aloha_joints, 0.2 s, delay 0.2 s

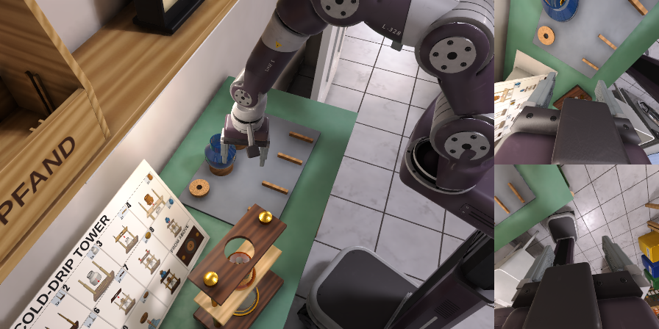R joints 11 9 22 125 0 24 -11, 336 -241 334, 0 0 -100, 0 -100 0, 94. L joints 19 30 35 91 -1 21 -69, 430 319 232, 5 2 -100, -77 -63 -5, 78. Torso joints 961. Base. Camera 35 754 959, 41 -46 -79, -74 -67 1
[0.336, 0.515, 0.614, 1.595, -0.019, 0.363, -1.206, 0.83, 0.189, 0.156, 0.384, 2.175, 0.000, 0.427, -0.189, 1.00, 0.961, 0.000, 0.000, 0.000]

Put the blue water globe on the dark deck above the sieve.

[0.234, 0.700, 0.549, 1.392, -0.006, 0.416, -0.820, 0.83, 0.190, 0.156, 0.384, 2.175, 0.001, 0.427, -0.191, 1.00, 0.961, 0.000, 0.000, 0.000]
